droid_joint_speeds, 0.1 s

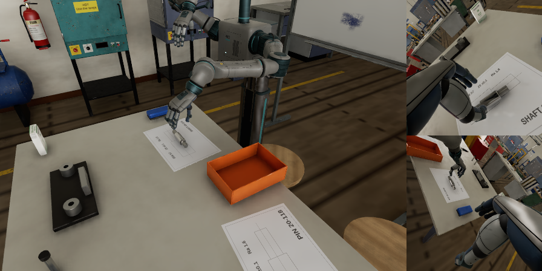R joints 135 41 85 114 78 88 -155, 433 0 1168, 0 0 -100, 90 45 0, 93, tips 15 -10 122, 21 103 119, 4 105 123, -13 105 119, -28 101 98. L joints 90 53 97 70 -77 -70 28, 697 324 976, 0 -1 -100, -99 16 0, 52, tips 15 -14 122, 21 -81 123, 4 -81 123, -12 -82 120, -27 -83 106. Torso joints 773. Camera 1102 1032 1492, -48 -65 -59, -80 60 -2

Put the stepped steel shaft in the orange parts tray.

[0.00, 0.00, 0.00, -0.01, 0.00, 0.00, 0.00, 0.00, 0.000, 0.000, 0.000, 0.000, 0.000, 0.000, 0.000, 0.000, 0.000, 0.000, 0.000, 0.000, 0.000, 0.000, 0.000, -0.17, -0.04, -0.15, -0.07, -0.12, 0.37, -0.12, 0.44, 0.000, 0.000, 0.000, 0.000, 0.000, 0.000, 0.000, 0.000, 0.000, 0.000, 0.000, 0.000, 0.000, 0.000, 0.000, 0.000]
